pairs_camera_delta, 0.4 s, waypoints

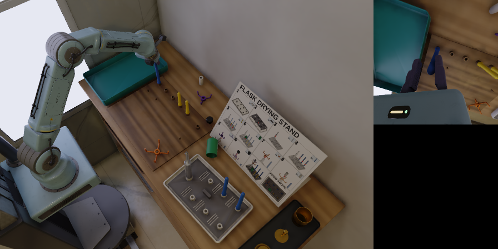R -140 -292 1357, 18 20 96, 92 31 -24, 30. Base. Camera 1145, -5 -54 -84

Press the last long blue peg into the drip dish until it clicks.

position x=+0 y=+0 z=+0 grip=-30 | base forward=+0 left=+0 turn_left=+0.0
